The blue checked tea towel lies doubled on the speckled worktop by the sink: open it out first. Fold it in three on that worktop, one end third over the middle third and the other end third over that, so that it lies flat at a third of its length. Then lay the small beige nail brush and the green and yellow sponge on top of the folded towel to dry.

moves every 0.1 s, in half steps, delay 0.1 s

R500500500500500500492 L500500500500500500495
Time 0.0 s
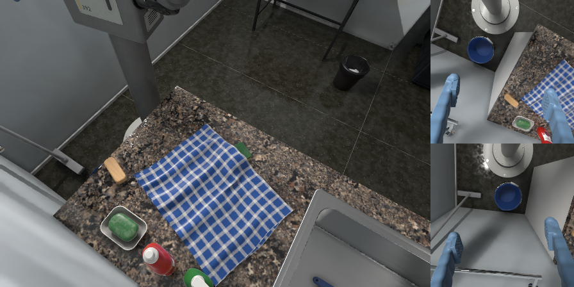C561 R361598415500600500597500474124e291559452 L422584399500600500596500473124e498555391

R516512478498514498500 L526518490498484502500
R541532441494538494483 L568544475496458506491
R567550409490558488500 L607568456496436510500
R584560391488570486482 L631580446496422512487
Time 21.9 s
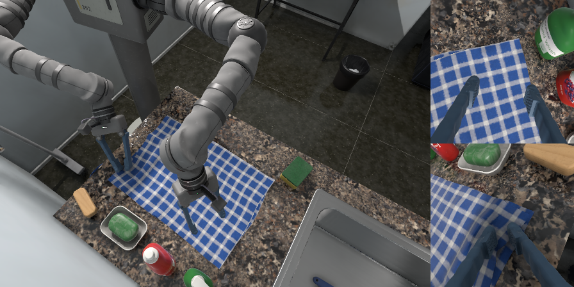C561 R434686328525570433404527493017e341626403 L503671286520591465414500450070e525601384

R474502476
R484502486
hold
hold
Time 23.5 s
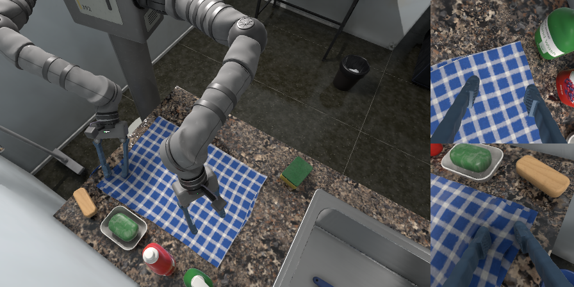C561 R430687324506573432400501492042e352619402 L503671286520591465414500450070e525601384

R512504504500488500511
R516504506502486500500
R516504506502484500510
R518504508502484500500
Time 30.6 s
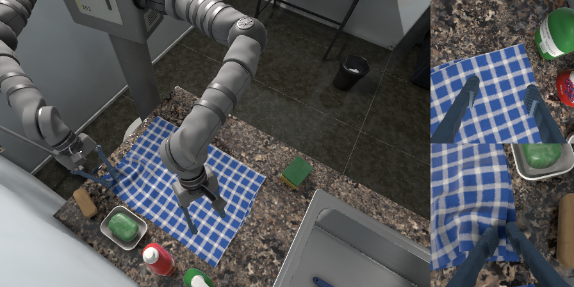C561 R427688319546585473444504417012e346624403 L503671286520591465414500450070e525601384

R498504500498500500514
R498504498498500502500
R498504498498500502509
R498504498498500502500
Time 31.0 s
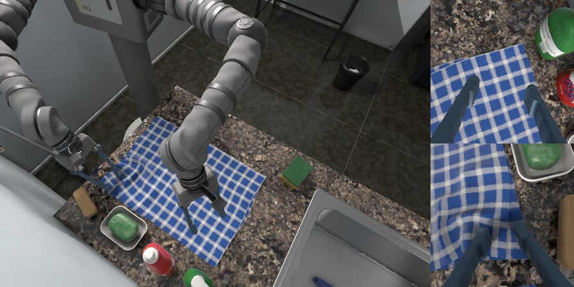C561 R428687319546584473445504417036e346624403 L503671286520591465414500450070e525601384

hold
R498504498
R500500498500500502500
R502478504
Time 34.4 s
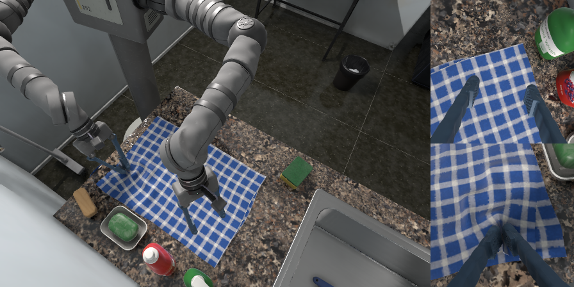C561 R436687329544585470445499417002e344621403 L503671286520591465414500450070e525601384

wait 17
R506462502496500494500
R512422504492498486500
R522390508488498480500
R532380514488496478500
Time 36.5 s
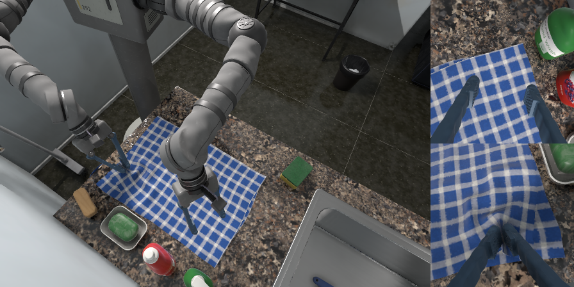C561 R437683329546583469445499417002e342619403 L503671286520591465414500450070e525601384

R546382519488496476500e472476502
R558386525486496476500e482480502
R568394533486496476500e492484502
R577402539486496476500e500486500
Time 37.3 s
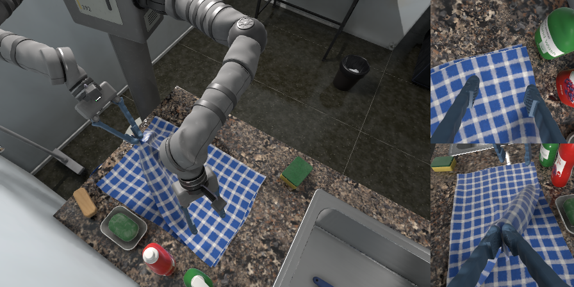C561 R455650338565564459447500415002e338612403 L503671286520591465414500450070e525601384

R573470537494498492500
R542484521
hold
hold
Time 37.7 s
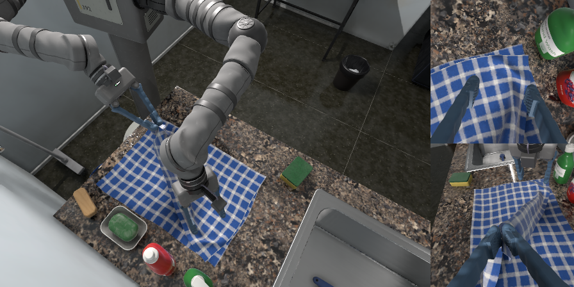C561 R468644344569559457448499415002e345611402 L504671286520591465414500450070e525601384

hold
hold
hold
hold
hold
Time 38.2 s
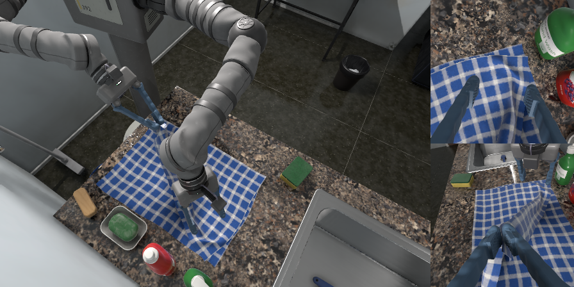C561 R468644345569558457448499415002e345611402 L503671286520591465414500450070e525601384

hold
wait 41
L474526500500488500490
L454550501500478500500
L448572501500478500500
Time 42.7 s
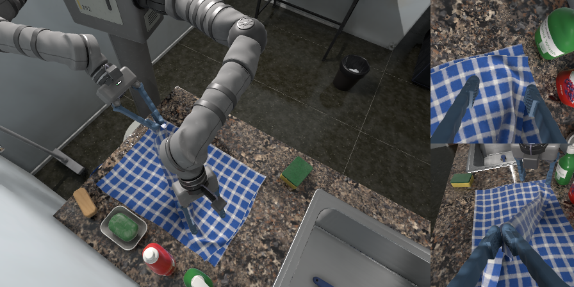C561 R468644345569558457448499415002e345611402 L503671286520591465414500449070e524601384

L462576501500482500500
L480568502
L490554502500496500485
L496534502
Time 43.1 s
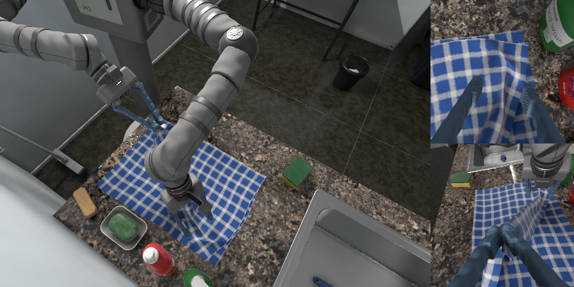C561 R468644345569558457448499415002e345611402 L496683286525591468420500440060e519605379

L500518500500500500484
hold
L500502500500500500483
hold
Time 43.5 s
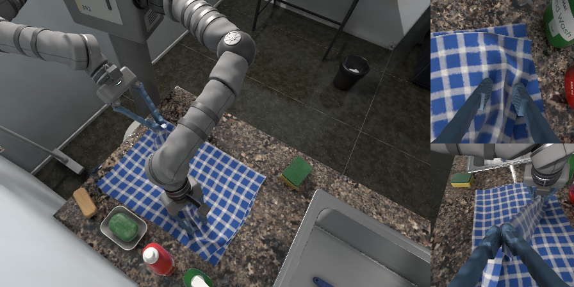C561 R468644345569558457448499415002e345611402 L496687287525591468421500439030e518606378

L500500500500500500484
L500502500
L500504502
L500506502
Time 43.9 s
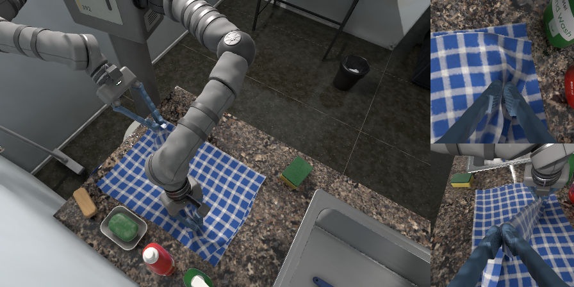C561 R468644345569558457448499415002e345611402 L496687287525591468421500439002e518606378

L500506500
hold
L500498500
L504478506
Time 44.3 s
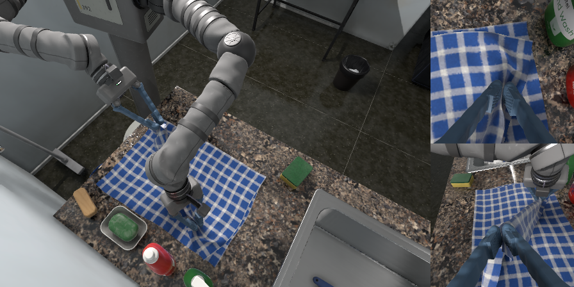C561 R468644345569558457448499415002e345611402 L496688287525591468421500439002e518607378

L508454514
L512434520
L514428522
L512446516
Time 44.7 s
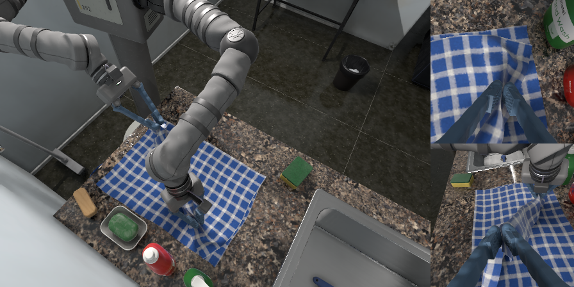C561 R468644345569558458448499415002e345611402 L497682288525591467421500439002e520605380

L508470510
hold
hold
hold
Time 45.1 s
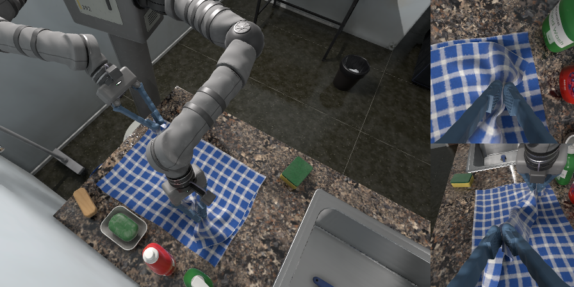C561 R468644345569558457448499415002e345611402 L498676290525591468420500439002e523602383

hold
hold
hold
hold
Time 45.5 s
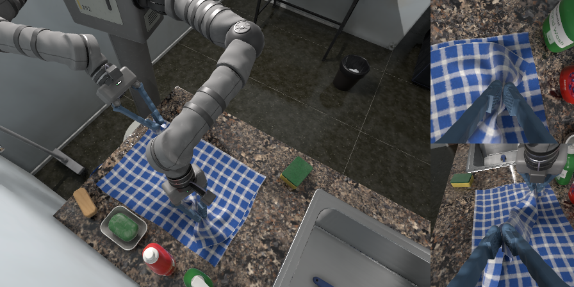C561 R468644345569558457448499415002e345611402 L498676290525591468420500439002e523602383

hold
hold
hold
hold
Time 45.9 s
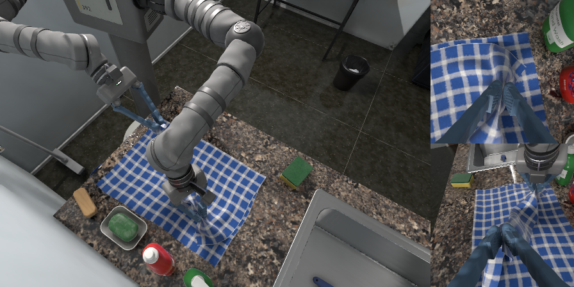C561 R468644345569558457448499415002e345611402 L498676290525591468420500439002e523602383

hold
hold
hold
hold
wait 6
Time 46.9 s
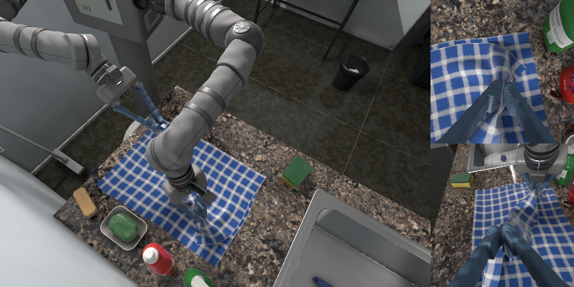C561 R468644345569558457448499415002e345611402 L498676290525591468421500439002e523602383

hold
hold
hold
hold
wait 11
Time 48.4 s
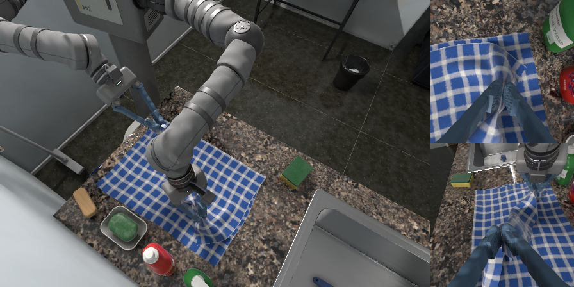C561 R468644345569558457448499415002e345611402 L498675290525591468420500439002e523602383

hold
hold
hold
hold
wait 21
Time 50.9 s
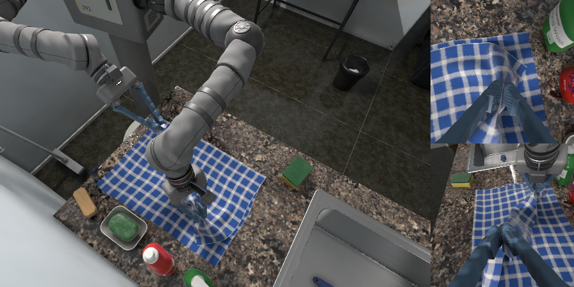C561 R468644345569558457448499415002e345611402 L498676290525591468421500439002e523602383

hold
hold
hold
hold
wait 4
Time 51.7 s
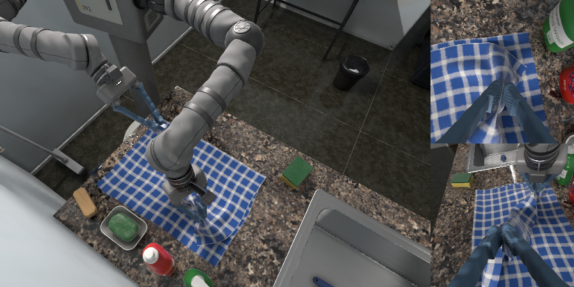C561 R468644345569558457448499415002e345611402 L498676290525591468421500439002e523602383

hold
hold
hold
hold
hold
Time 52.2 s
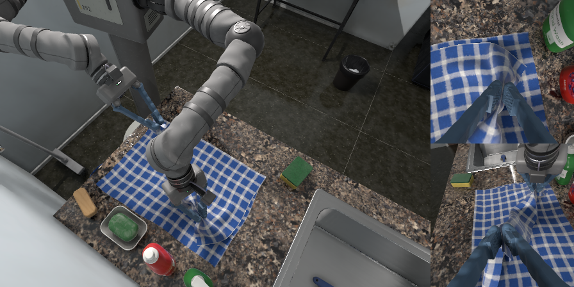C561 R468644345569558457448499415002e345611402 L498676290525591468421500439002e523602383

hold
hold
hold
hold
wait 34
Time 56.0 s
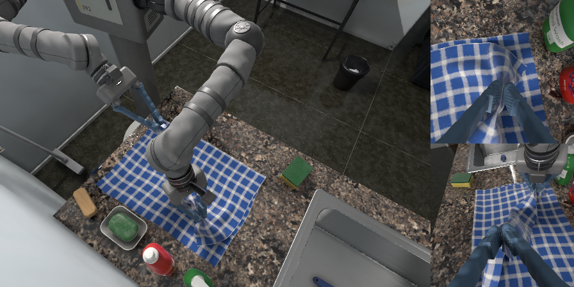C561 R468644345569558457448499415002e345611402 L498676290525591468421500439002e523602383

hold
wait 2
R500514512500498500500 L508456514502500502500
R498522526502496502500 L516412530504500504500
R493514550504494506500 L529380558506498508500e545460549
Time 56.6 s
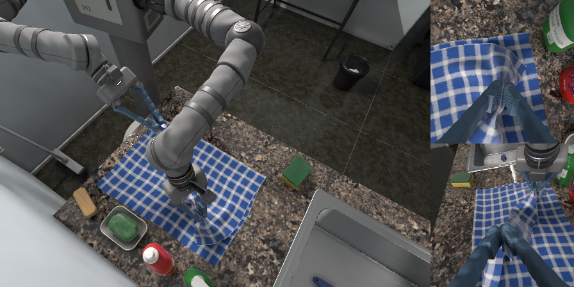C561 R468645345569558458448499414002e345612402 L499673291525591468421500439002e523602383

R485492570506490510500 L539380581510498510500
R481476592506486512500 L553394605510498514500
R480468610508484514500 L564410623510498516500
R486470624508480516500 L574428635508498522500
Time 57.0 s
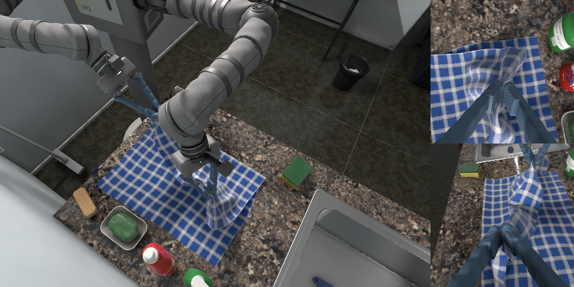C561 R466644356569562463453499412002e341609403 L505654303519594471421497439002e532597392

R496474634508478516500 L580442645506498526500
R514482636504472510500 L584456653502496528500
R532492636502468502500 L586468659498496530500
R550504631500464494500 L588484663496494528500e548636639
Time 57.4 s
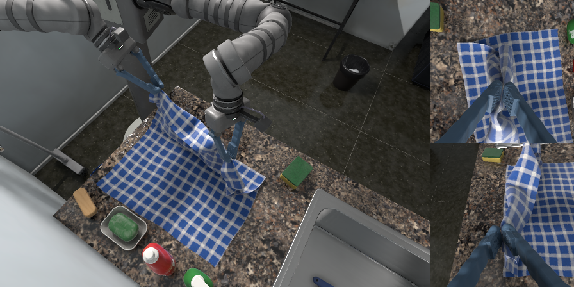C561 R466640376568568472464499407002e338602404 L518645326507596472423487438002e546609411

R562514627500460490500 L590498667494492526500e536614654
R570524623498460486500 L592514667498490522500e528578668
R572532619498462482500 L596526665502490518500e521544680
R572542617498464476500 L596540657504490512500e509528680
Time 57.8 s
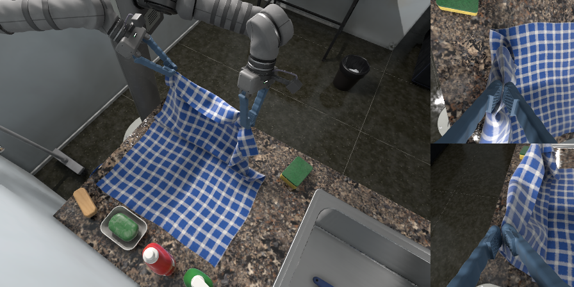C561 R475642396576564487483499401002e341605403 L531645351494595469428474436002e553629434

R570552615498466474500 L594554647504492506500e494528672
R566566609500470476500 L586570633502492502500e480540656
R561578599500474480500 L576586621502492502500e470550638
R555596587502478486500 L563610603e460562623
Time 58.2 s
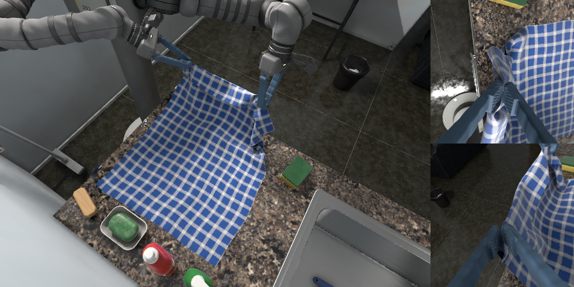C561 R486651414584554500501499400002e347619402 L546654373491595470432472432002e553634461

R547612577500480488500 L551630587502494502500e451570607
R537616563500484492500 L537634563e451570581
R527606548500488494500 L525622544e459556561
R514574530 L514586524
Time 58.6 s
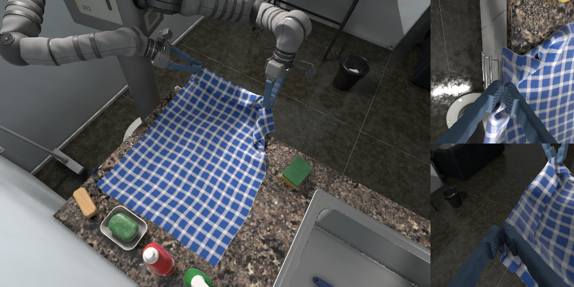C561 R494668426587548509511499401002e354635404 L554673387491595470434472430002e547645479

R506542514
hold
hold
hold
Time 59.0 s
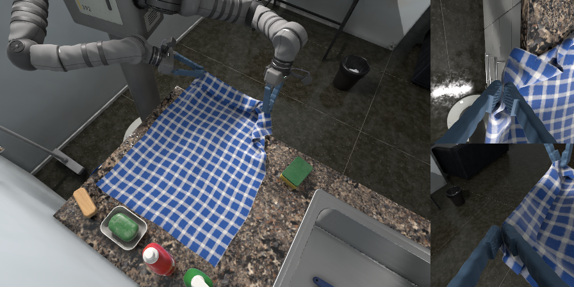C561 R495675428587548511513499401002e355642406 L555681389491595470434472430002e543649484

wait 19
R500500500500500500540 L500500500500500500540
R500500500500500500540 L500500500500500500540
R500500500500500500540 L500500500500500500540
R500500500500500500540 L500500500500500500540
R500500500500500500540 L500500500500500500540
R500500500500500500540 L500500500500500500537
